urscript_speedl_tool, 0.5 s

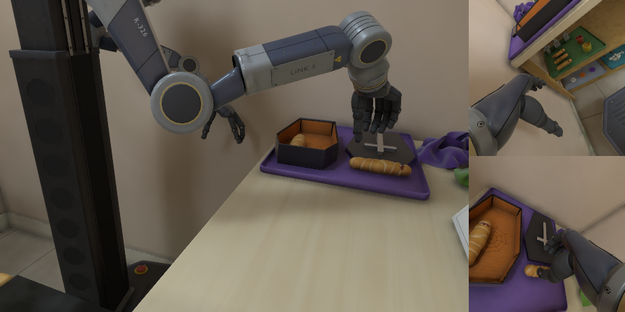R 281 211 672, 8 99 11, 64 -14 76, 42, tips 15 18 125, 21 76 126, 4 75 126, -12 75 121, -28 78 109. L -35 340 988, 0 100 0, -96 0 27, 96, tips 15 12 123, 21 -106 124, 4 -106 125, -13 -107 122, -28 -104 102. Base. Camera 1102, 1 38 93, 100 -2 0

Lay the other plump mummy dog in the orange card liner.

speedl(in_tool([-0.056, -0.001, 0.018, -0.08, 0.06, -0.43]), a=5) # right
rq_move(141) # right
set_thumb([0.000, 0.000, 0.000]) # right
set_index([0.000, 0.000, 0.000]) # right
set_middle([0.000, 0.000, 0.000]) # right
set_ring([0.000, 0.000, 0.000]) # right
set_little([0.000, 0.000, 0.000]) # right
speedl(in_tool([0.000, 0.000, 0.000, 0.00, 0.00, 0.00]), a=5) # left
rq_move(0) # left
set_thumb([0.000, 0.000, 0.000]) # left
set_index([0.000, 0.000, 0.000]) # left
set_middle([0.000, 0.000, 0.000]) # left
set_ring([0.000, 0.000, 0.000]) # left
set_little([0.000, 0.000, 0.000]) # left
set_base([0.000, 0.000, 0.000])
